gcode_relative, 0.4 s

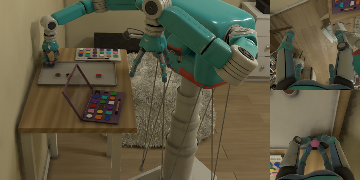R 473 -563 23, 0 0 -100, 29 -96 0, 22, tips 0 -17 123, 17 0 123, 0 19 123, -19 0 123. L 432 242 359, 0 0 -100, 0 -100 0, 126, tips 0 73 123, 73 0 123, 0 -73 123, -73 0 123. Base. Camera 1069 1075 911, -49 -70 -52, -84 54 6

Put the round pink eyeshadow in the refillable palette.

T1 G91 G1 X-28.6 Y55.8 Z16.8 A-0.1 B0.0 C-1.2 S7.3
